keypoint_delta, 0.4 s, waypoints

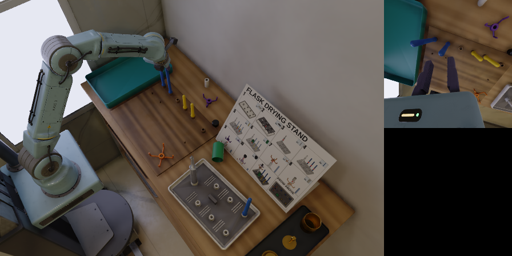R -154 933 906, 14 93 34, 92 0 -39, 30. Base. Camera 1145, -4 84 54, 100 5 0

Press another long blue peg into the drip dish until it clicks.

R501505502499500500499500500 B500500500
